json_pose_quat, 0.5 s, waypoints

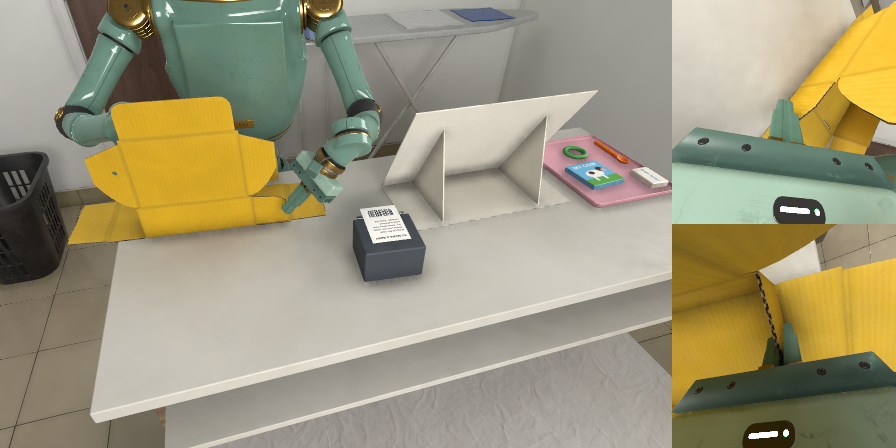R 506 -207 797, 26 2 -97, 6 -100 0, 2. L 567 115 834, 4 -67 -75, -73 -53 43, 0. Base. Camera 1351 127 1400, -78 9 -62, 12 99 -1
{"right": {"position": [0.506, -0.207, 0.797], "rotation": [0.004, -0.991, -0.029, -0.131], "gripper": 0.002}, "left": {"position": [0.567, 0.115, 0.834], "rotation": [0.320, 0.859, -0.366, 0.159], "gripper": 0.000}, "base": [0.000, 0.000, 0.000]}

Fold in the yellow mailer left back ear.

{"right": {"position": [0.506, -0.208, 0.791], "rotation": [0.004, -0.992, -0.029, -0.122], "gripper": 0.000}, "left": {"position": [0.563, 0.104, 0.833], "rotation": [0.319, 0.858, -0.368, 0.162]}}
